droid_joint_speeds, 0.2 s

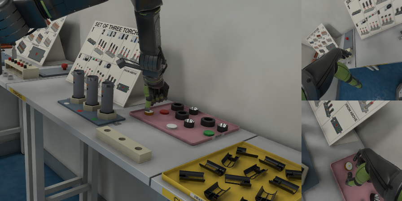R joints -53 134 3 99 129 3 -6, 500 -376 24, 0 0 -100, 97 25 0, 26, tips 16 18 107, 16 76 108, 6 44 74, -10 40 66, -22 39 60. L joints 87 67 -77 140 62 -86 72, 390 216 181, 0 -1 -100, -100 0 0, 96, tips 15 12 123, 21 -106 124, 4 -106 125, -13 -107 122, -28 -104 102. Torso joints 381. Base. Camera -523 -881 422, 85 42 -31, 46 -88 7

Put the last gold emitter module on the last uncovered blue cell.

[-0.13, 0.04, 0.06, -0.06, 0.01, 0.04, 0.02, 0.73, 0.000, 0.000, 0.000, 0.000, 0.000, 0.000, 0.000, 0.000, 0.000, 0.000, 0.000, 0.000, 0.000, 0.000, 0.000, 0.00, 0.00, 0.00, 0.00, 0.00, 0.00, 0.00, 0.00, 0.000, 0.000, 0.000, 0.000, 0.000, 0.000, 0.000, 0.000, 0.000, 0.000, 0.000, 0.000, 0.000, 0.000, 0.000, 0.000, 0.000, 0.000, 0.00]
